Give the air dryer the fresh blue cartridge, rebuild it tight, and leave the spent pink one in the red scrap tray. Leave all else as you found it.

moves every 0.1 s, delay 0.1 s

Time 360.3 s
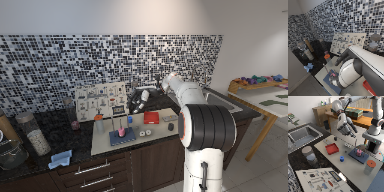C528 R479599400447570453435501576027t521533676i521601678m509561605r486557593l470555584e533548303

R466499496500491501500
R470505496500493501500
R480516497501495501500
R489526498501497501500
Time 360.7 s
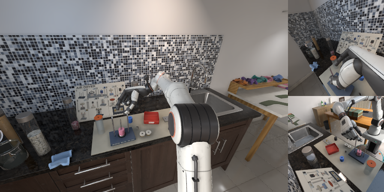C528 R465602398454571446425501566027t521533676i521601678m509561605r486557593l470555584e528551310

R496531499
R500533498
R501534498
R501532499
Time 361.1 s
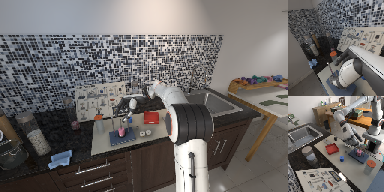C528 R463615398454570446424500565027t521533676i521601678m509561605r486557593l470555584e528552312

R501530499
R501526499
R501521499
R501515500
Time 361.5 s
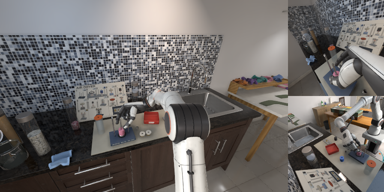C528 R463629398453570446424500565027t521533676i521601678m509561605r486557593l470555584e528555315

R501509499
R500505499
hold
hold
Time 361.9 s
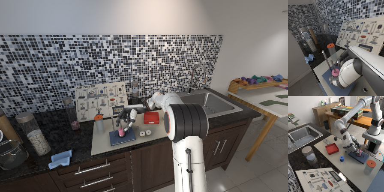C528 R463632398454570446424500565027t521533676i521601678m509561605r486557593l470555584e528555316

hold
R501499499
hold
R501501499
R501502499
R501504500
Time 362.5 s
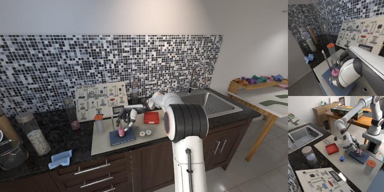C528 R463632398454570446424500565027t521533676i521601678m509561605r486557593l470555584e528555316

R501504500
R500505499
R500505499
R500505499
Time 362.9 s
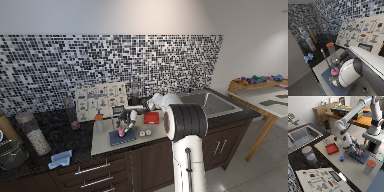C528 R463635398454570446424500565027t521533676i521601678m509561605r486557593l470555584e528556317

R501504499
R501503499
R501503500
hold
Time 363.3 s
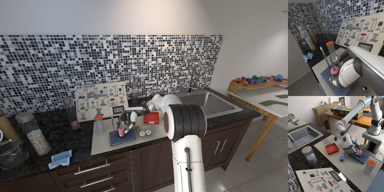C528 R463637398454570446424500565027t521533676i521601678m509561605r486557593l470555584e528557318

R501501499
hold
hold
hold
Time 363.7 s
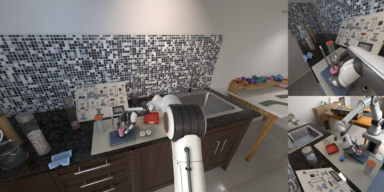C528 R464638398454570446424500565027t521533676i521601678m509561605r486557593l470555584e528557318

Rt500503501i500496500
Ri500495500
R500499499499500500500t500504500i500495500
Rt500505500i500495500
Rt500505500i500495500
Rt500504500i500495500
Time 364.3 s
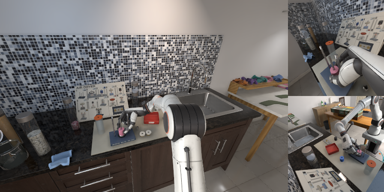C528 R463638398454570446424501565020t521538677i522596678m509561605r486557593l470555584e528557318

Rt500501499i500498499
Rt500505498i500494498m500500499r500500499l500500499
Rt501510497i501490497m500500495r500500496l500500496
Rt501513497i501488497l501500496
Rm500500495r500500496l501501496
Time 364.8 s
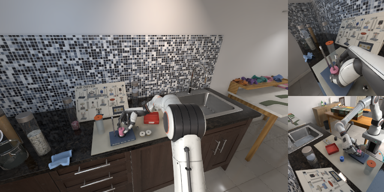C528 R463638398454570446424501565017t521539676i522594678m509562604r486557592l470555583e528557318

Rt501511498m500500496r500500496l501501496
Rm500500496r500500496
Rm500500496r500501496l500501497
Rm500500496r500501496l500501497
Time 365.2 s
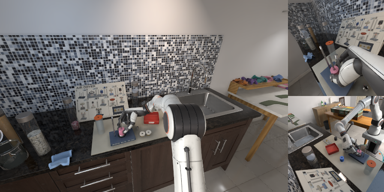C528 R463637398454570446424501565017t522540676i521594678m509562597r486557586l470556577e528557318

R501498499m500500496r500501496l500501497
R501497499m500500496r499501496l500501497
R500495500
R500494500m500501497r499502498l500501498
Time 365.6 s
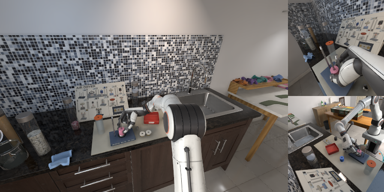C528 R464637398454570446424501565017t522540676i521594678m509562592r486558582l470558574e528557318

R500494499
R501493499
R501493499m500502499r500502499l500501500
R501493499
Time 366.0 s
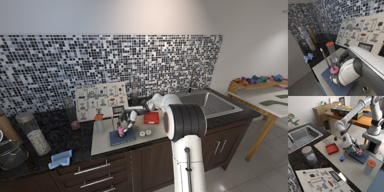C528 R463634398454570446424501565017t522539676i521594678m509563589r486560580l469559572e528556317

R501494499
hold
hold
hold
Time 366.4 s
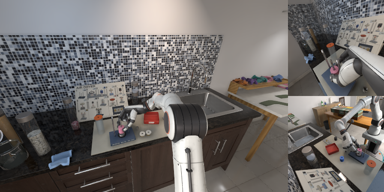C528 R463633398454570446424501565018t522540676i521594678m509564589r486561580l469560572e528556317

R500496499
R500492500
R501485500
R501479499
R501471499
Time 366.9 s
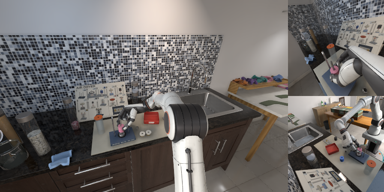C528 R463629399454570446424501565018t522539676i521594678m509564589r486561580l469560572e528555315

R501467500
R501464500t500511497
R501463499
R501464499
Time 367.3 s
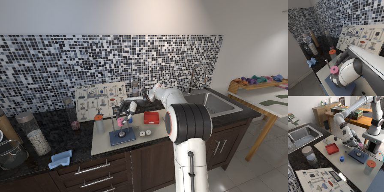C528 R463614399454570446424501566018t522540676i521594678m509564589r486561580l469560572e528552312

R501464499500500500500
R502465500
R504466503500500500500
R513476510501502499500
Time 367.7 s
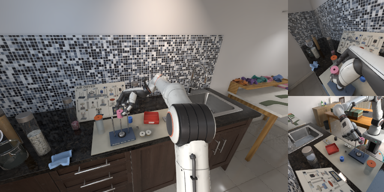C528 R464601399454570446425501566018t521540676i521594678m509564589r486561580l469560572e528552310

R522489517501504499500
R527497521501505499500
R527500521501505499500
R526501521501504499500
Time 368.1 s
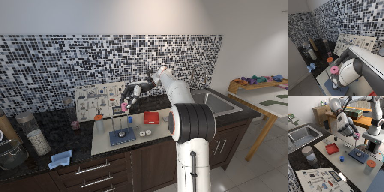C528 R473594407452572450429501570018t521540676i521594678m509564589r486561580l469560572e531554314

R526502521501505499500
R527502521502505499500
R527500521502505498500
R527501521502505498500
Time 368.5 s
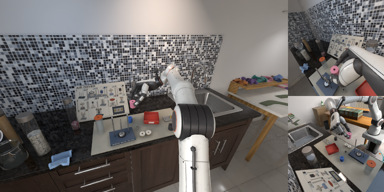C528 R483595416450574454433501575018t521540676i521594678m509564589r486561580l469560572e534557319

R526501521502505499500
R526501522501505499500
R526501521501505498500
R526501521502505498500
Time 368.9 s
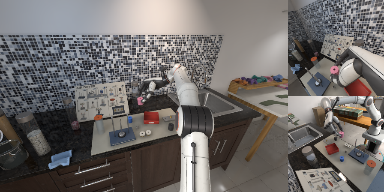C528 R495596426449576459439501579018t521540676i521594678m509564589r486561580l469560572e539563325

R525501521502505498500
R524506521502505499500
R524512520502505499500
R521519517501504499500
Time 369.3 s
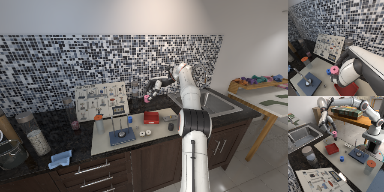C528 R506598437448578465445501583018t521540676i521594678m509564589r486561580l469560572e543572332

R517525513501503499500
R511530508501503499500
R506532504
R502532501
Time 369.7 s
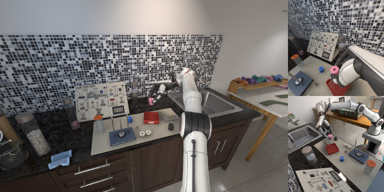C528 R514611443448579468449501586018t521540676i521594678m509564589r486561580l469560572e546576335

R500534500
R500534499
R500534499
R500531499
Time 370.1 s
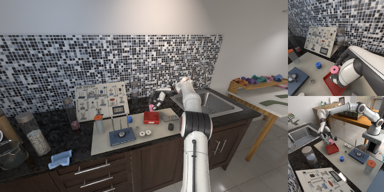C528 R515626444448579468449501586018t521540676i521594678m509564589r486561580l469560572e546576335

R500528499
R500522499
R500518499
R500512499
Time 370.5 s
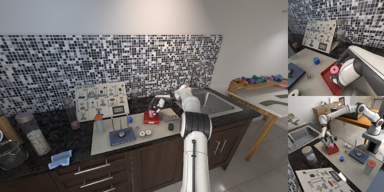C528 R515638444448579469450501586018t521540676i521594678m509564589r486561580l469560572e547577336

R499506499
R499501499
hold
hold
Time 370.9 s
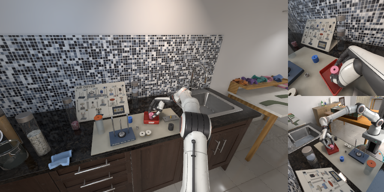C528 R514641444448579469450501586018t521540676i521594678m509564589r486561580l469560572e547577336

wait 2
R500500499
R500501499
R500502499
R500502499
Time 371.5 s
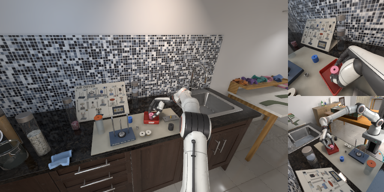C528 R514642444448579469450501586018t521540676i521594678m509564589r486561580l469560572e547577336

R500502499
R500502499
R500501499
R500501499
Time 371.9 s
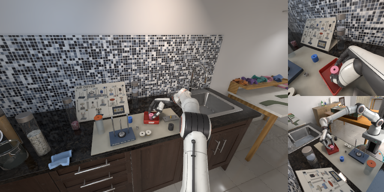C528 R514643444448579469450501586018t521540676i521594678m509564589r486561580l469560572e547578337

R500501498
R500501498
R500501499
R500501499
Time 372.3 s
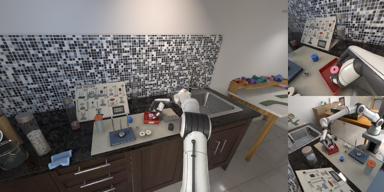C528 R514644444448579469450501586018t521540676i521594678m509564589r486561580l469560572e547578337

R500502499
R500502499
hold
R499498499
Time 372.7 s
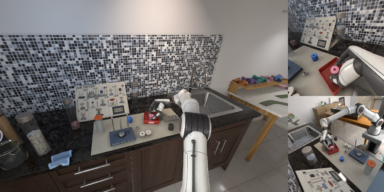C528 R514645444448579469450501586018t521540676i521593678m509564589r486561580l469560572e547578337

hold
hold
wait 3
Rt500505499i501494499
Rt500501500i500499500
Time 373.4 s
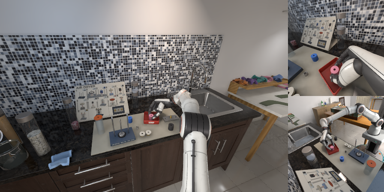C528 R514644444448579469450501586018t521540676i521594678m509564589r486561580l469560572e547578337

Rt500499500i500501500
Rt500498500i500502500
Rt500498500i500502500
Rt500497500i500503500
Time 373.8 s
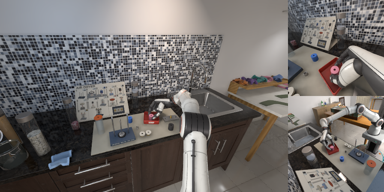C528 R514644444448579469450501586021t521537676i521596678m509564589r486561580l469560572e547578337

hold
Rt500497500i500502500m500498507r500500504l500500503
Ri500502500m500499508r500499506l501497507
Rm500499508r500495507l501498505
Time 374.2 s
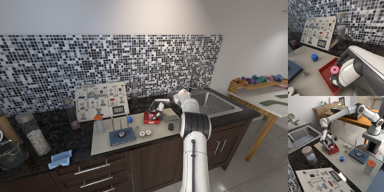C528 R514644444448579469450501586025t521535676i521599678m509563592r486561582l468559574e547578337

R500498499t500499500r500497508l501497507
R500497499m500500503r500500505l500500504
R500495499m500500503r500501505l500500502
R500492499r500500503l500500502
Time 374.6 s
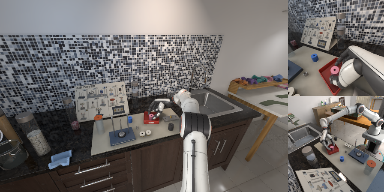C528 R514643444448579469450501586026t521534676i521600678m509563599r486558591l469557581e547578337

R500489499m499500503
R500488499m499500503r500499502
R500488498m500500503l501500502
R500490499m500500503l501499501
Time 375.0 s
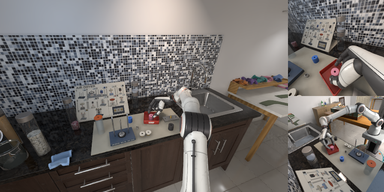C528 R514639444448579469450501586026t521534676i521601678m509562602r486557594l469556583e546577336

R500492499m500500503l501499501
R500495499
Rm500500502
hold
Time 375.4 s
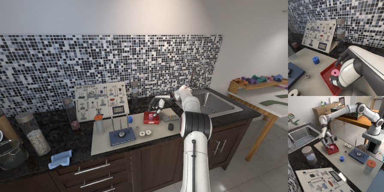C528 R514637444448579469450501586026t521534676i521601678m509562605r486557594l470555584e546577336

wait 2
R499496499t501498500i500501500
R499492499
R496488498
R492486498500499501500
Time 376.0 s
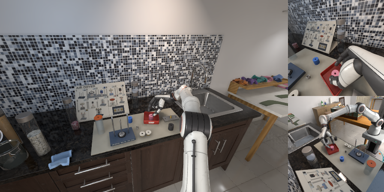C528 R514635444448579469450501586028t521532676i521601678m509562605r486557594l470555584e546576336

R482488497
R473493496499498502500
R468496495498497503500
R469499495498498503500
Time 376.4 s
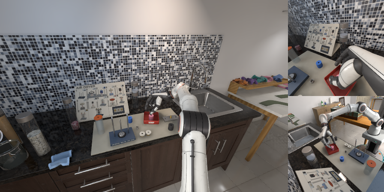C528 R505631443447578467448501585029t521532676i521602678m509562606r486557594l470555584e542575335

R469499495499498503500
R468499495499498503500
R469500495498498502500
R469500495499498502500
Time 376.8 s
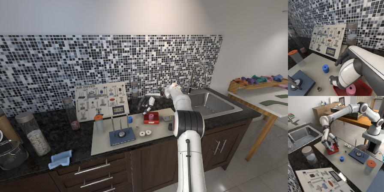C528 R491631441445574463445501583029t521532676i521602678m509562606r486557594l470555584e537575336

R470499495499498503500
R469500494499498503500
R473505495499498503500
R477509496499498502500
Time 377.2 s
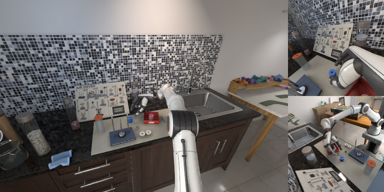C528 R477631439444572459442500581029t521532676i521602678m509562606r486557594l470555584e533575337

R487512498
R495513498500500501500
R500511499
R500506499
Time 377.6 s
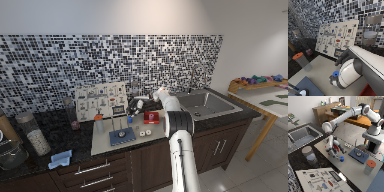C528 R472636438443571458440500580029t521532676i521602678m509562606r486557594l470555584e531577337

R500501499
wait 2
R501499499t500501500i500498500
R501500499t500505500i500494499m500500498r500500498l500500499
R501501499t500501500i500499500m499500500r500500499l500500501
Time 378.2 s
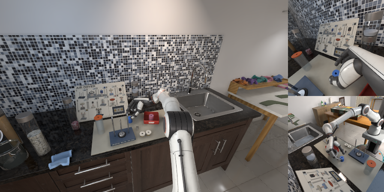C528 R472638438443570458441500580029t521532676i521602678m509562606r486557594l470555584e531577338

R501502499t500505499i500495499m500500498r500500498l500500499
R501503499t500498501i500502501m500500501r500500501l500500501
R501504499
R501505499
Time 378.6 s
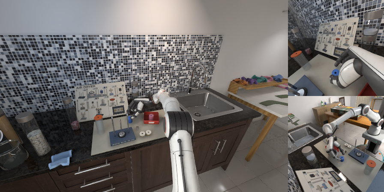C528 R472640438443570458441500580024t522535676i522599678m509562604r486557593l469555584e531577338

R501505499t500499500
R502505499
R502505499
R501505499
